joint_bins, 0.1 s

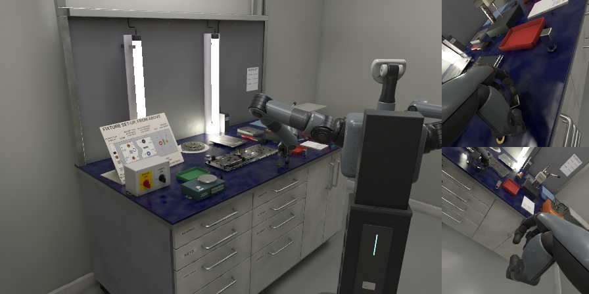R joints 68 82 -59 127 96 -52 4, 520 -121 174, 0 0 -100, 54 84 0, 10, tips 17 28 108, 26 65 109, 6 44 75, -13 40 67. L joints 25 110 -62 131 32 -39 95, 470 408 17, -1 -2 -100, -93 -37 2, 14, tips 17 -25 107, 26 -67 109, 6 -44 75, -13 -40 67. Torso joints 635. Base. Camera -1460 244 733, 91 26 -32, 27 -96 0

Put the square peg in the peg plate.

128 128 128 128 128 128 128 27 128 128 128 128 128 128 128 128 128 128 128 128 128 127 128 127 128 128 128 39 128 128 128 128 128 128 128 128 128 128 128 128 128 128 128 128
